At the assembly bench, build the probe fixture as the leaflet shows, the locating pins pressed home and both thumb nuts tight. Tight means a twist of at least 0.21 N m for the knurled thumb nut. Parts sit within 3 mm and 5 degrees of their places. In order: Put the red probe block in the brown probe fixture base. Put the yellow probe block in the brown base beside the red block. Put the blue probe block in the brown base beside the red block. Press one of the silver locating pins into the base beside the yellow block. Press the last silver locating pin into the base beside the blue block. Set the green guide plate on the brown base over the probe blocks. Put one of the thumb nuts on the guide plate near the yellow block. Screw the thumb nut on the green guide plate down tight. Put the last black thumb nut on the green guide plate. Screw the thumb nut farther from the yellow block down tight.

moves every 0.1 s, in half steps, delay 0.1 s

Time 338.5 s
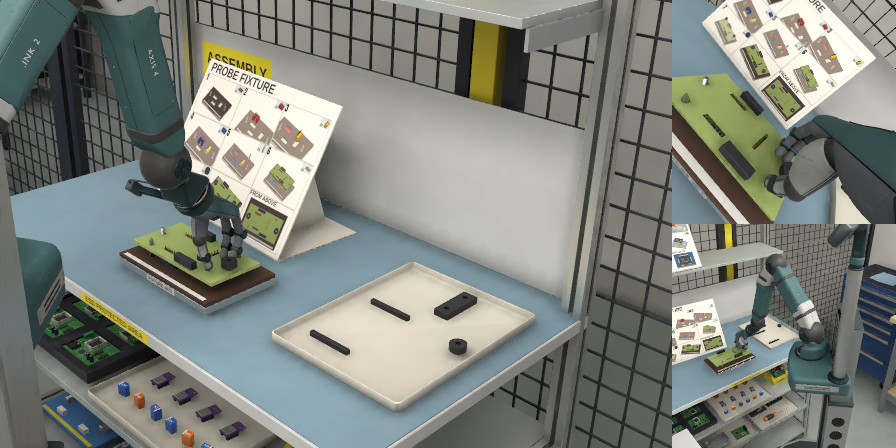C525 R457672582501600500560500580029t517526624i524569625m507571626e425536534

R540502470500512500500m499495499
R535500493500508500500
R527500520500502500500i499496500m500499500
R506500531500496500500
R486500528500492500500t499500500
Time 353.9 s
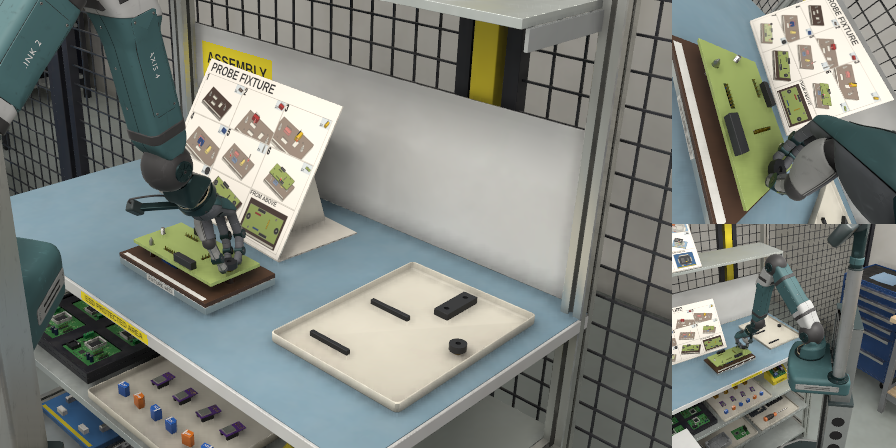C525 R460672582523597492533500594017t516527624i521560625m505560625e425537535

Rm497479489
R499502496503508506500
R501502496506520513500
R503502495509528519500
R503502495509530521500
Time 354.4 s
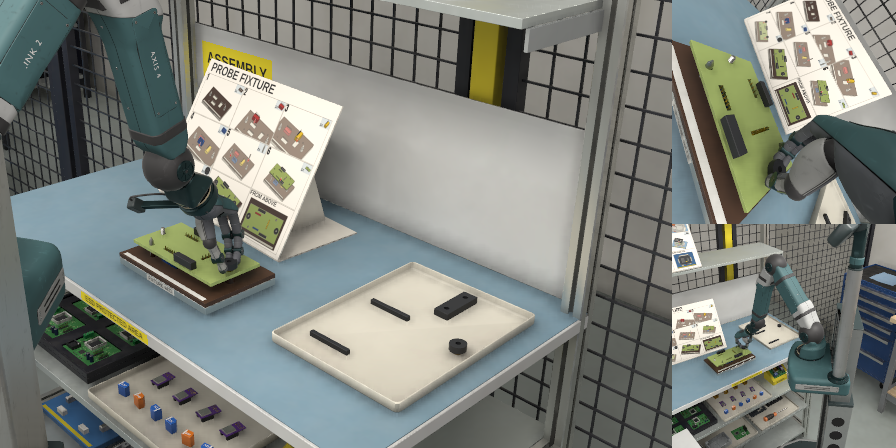C525 R461672582519598493539499592018t516527624i521559625m509560626e425537535

R503502495509530519500
R503502494511532519500
R501502494513532518500
R501502494515532518500
R501502494514532516500
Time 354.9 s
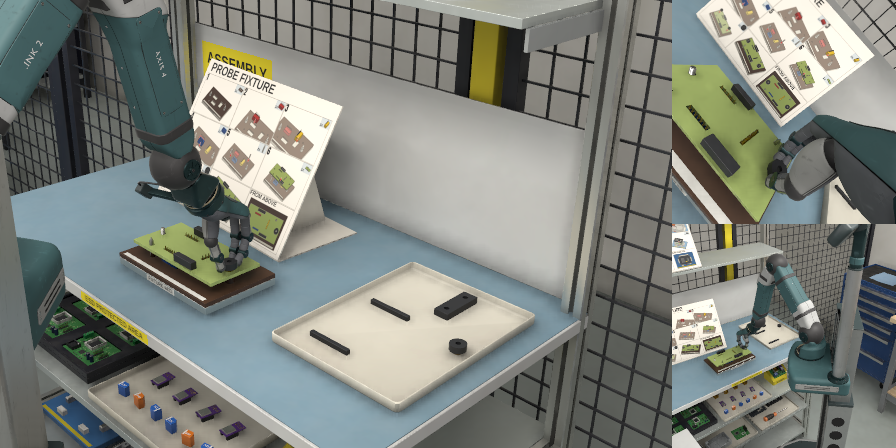C525 R461672582501600499562500579018t516527624i521559625m509560626e426537534

R501502494514532516500t503540481i499480491m496478488
R499502494516530516500
R499502494516530514500
R499504494516530514500i496483493
R499504494518528514500
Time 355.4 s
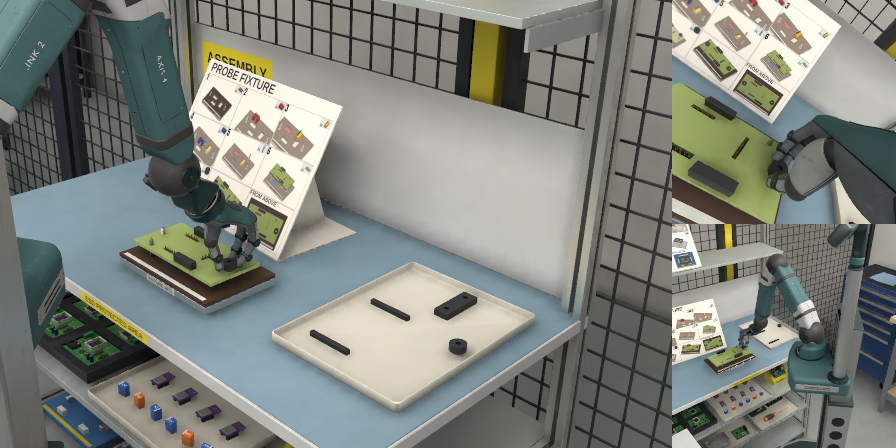C525 R461672582490599514580499560017t514528624i525558625m507561625e428537534

R499502494513520508500
hold
Rt505539482i496481492
hold
hold
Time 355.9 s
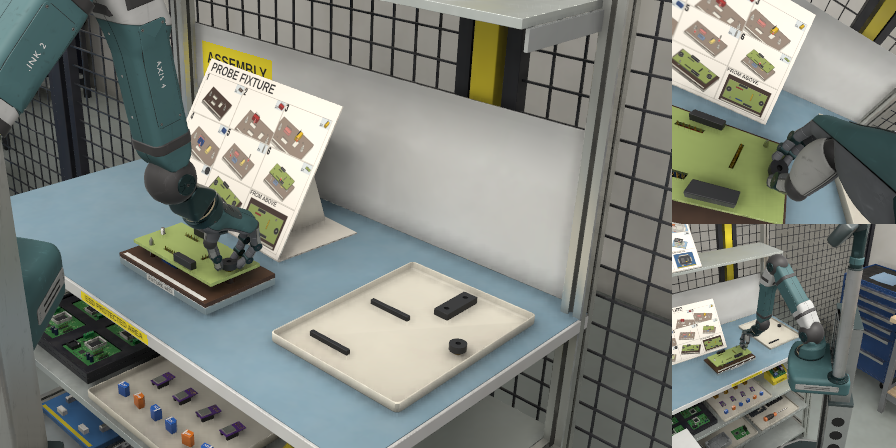C525 R461672582488596524587499549017t514528624i524559626m507561625e429538534

R500500500500500500500
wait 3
Rt503529489i498486494m499484493
Rt501509498i499496499m500495499
Rt500499500i500501500m500501500
Rt500497500i499504500m500503500
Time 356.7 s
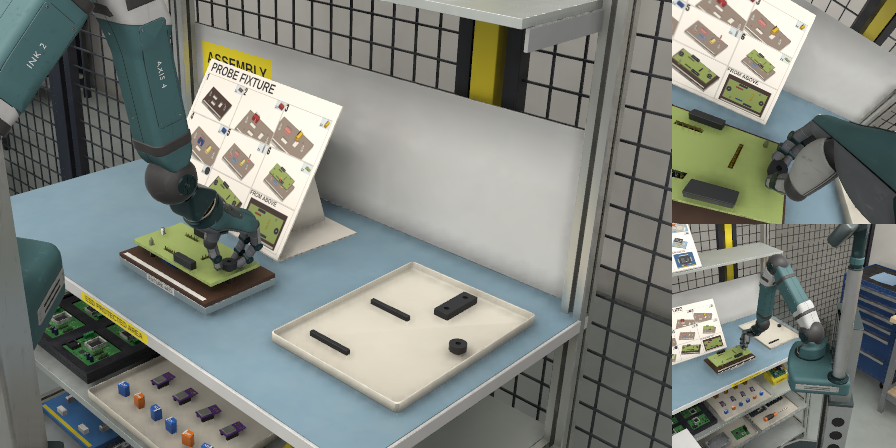C525 R462672582488596524587499549019t516526624i524559626m507561626e429538534

Rt500496500i500506500m500506500
Rt499495499i500511499m499509499
Rt500498500i500508500m499509500
Rt500501500i500504500m500505500
Rm500500501
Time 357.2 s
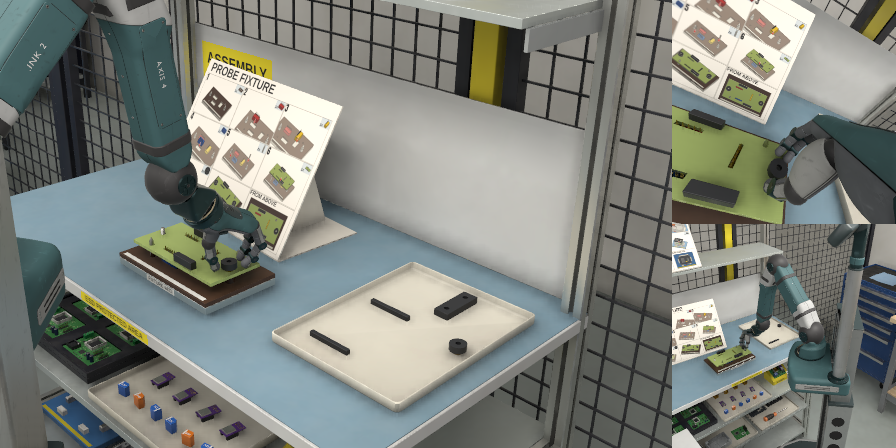C525 R461672582488596524587499549034t515522624i524570626m506572625e429538534

Rt500502500m500498500
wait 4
R500500500500502502500
hold
hold
R500500500498496498500i500499500
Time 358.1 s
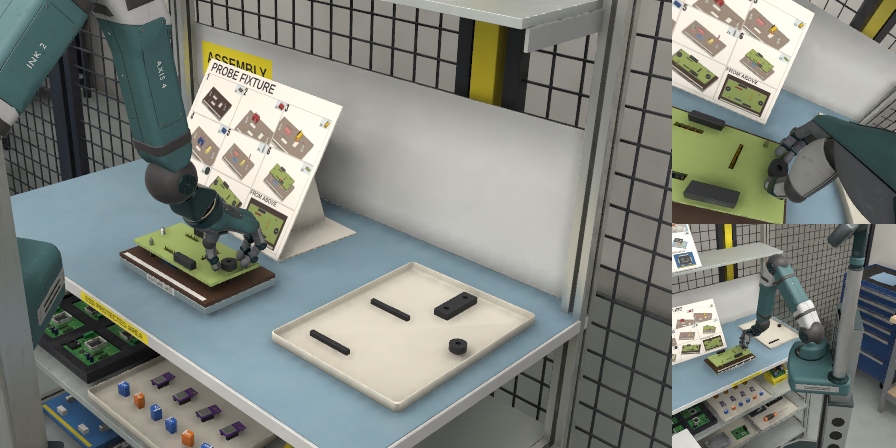C525 R461672582487596524588500548032t515523624i524570626m506570625e429538534

R498500502493490495500t500505499i500497499m500498499
R498500502491482491500t500510498i500494499m500496499
R498500502486476488500t500500501i500501500m500500501
R499500504484472486500i500502501
R499498504484472486500t499497501m500502501
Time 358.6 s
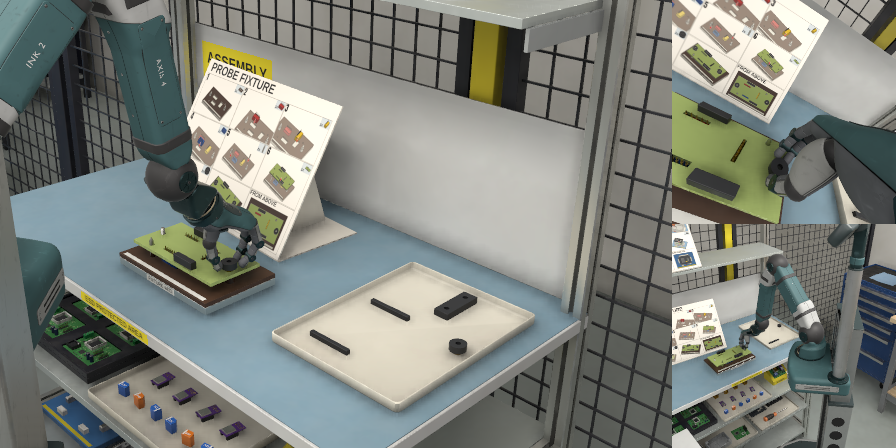C525 R461672582490598516582498558025t516527624i524566625m506567625e428537534

R497498505484472488500i500501500
R497498505484472488500
R496500503489478491500
R500502502493486495500
R507500507495494497500t500501500
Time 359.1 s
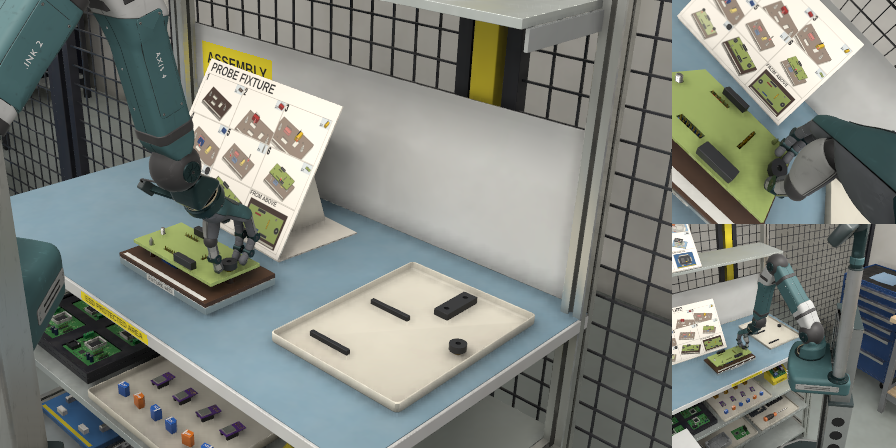C525 R461672582499600501565499576031t515524625i524569625m506569626e427537534

R512500512
R499500518500498500500
R480500519500494500500t500504499
R467500507500492500500t501506499
R466500489t502507499
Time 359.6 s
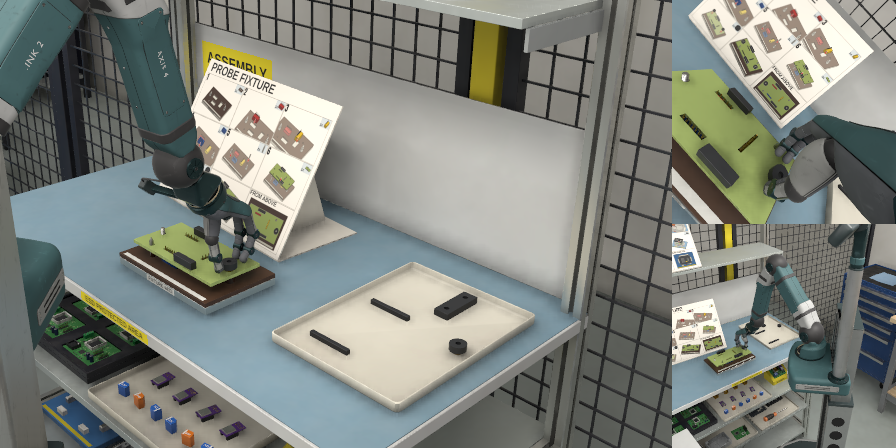C525 R460672585500600500561500579033t514521625i524569625m506569626e425537535

R488500473502504500500t501502500
R520500469502510500500
R536500469500512500500t500499500m500498499
R539500472498512500500m500495498
R534500495
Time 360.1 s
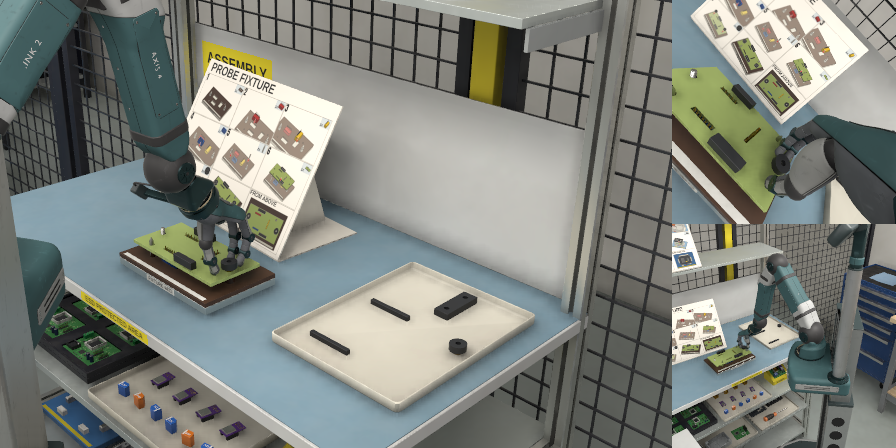C525 R461672579500600500565499576032t515525625i525573626m507571626e427536532

R527500520500502500500i499496499m500499500
R506500531500496500500
R485500526500492500500
R473498522500492500500
R469500522500492500500t505504500
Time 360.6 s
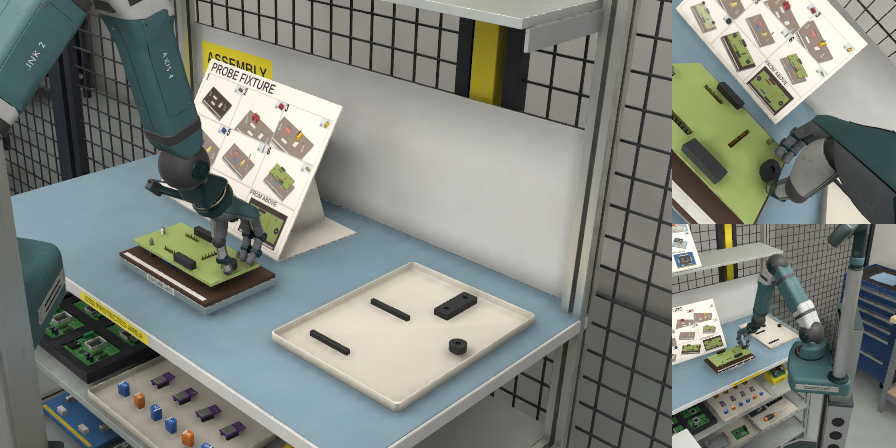C525 R464672582500600500564500577033t511521625i523569625m507569625e427537534

R463500509502492500500t508506500
R464500489t505507499
R490500471500502500500t502503499
R520500469500508500500t499500500
R536500469500512500500t498498500
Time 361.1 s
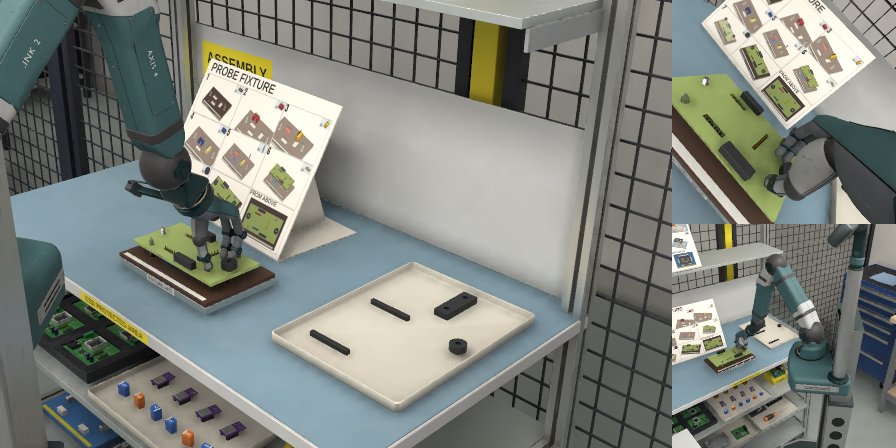C525 R457672582501600500561499579030t517526624i523569625m507573626e425536534

R536500471500512502500
R516500496500504500500i500499500m499496499
R495500523500494500500i500496500m500499500
R489500526i500497500
Rm500501500
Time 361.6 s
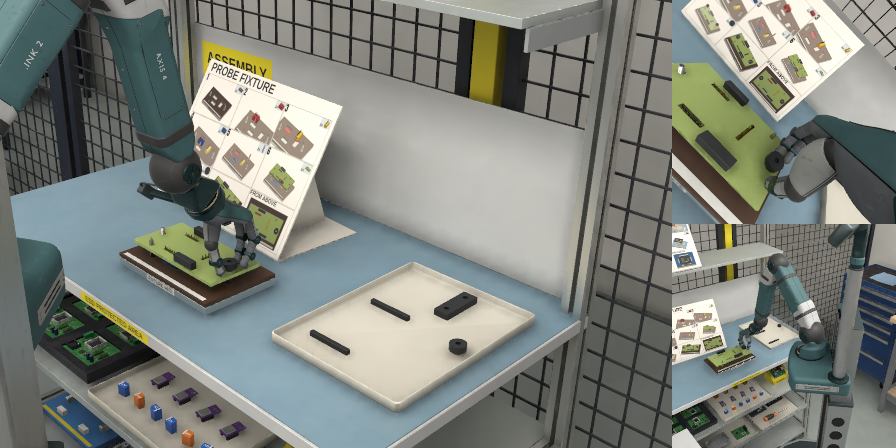C525 R462672580500600500564499577030t515524624i524570625m506568625e427536533

hold
Ri500501500
hold
R498500502498496498500
R498500500497492494500
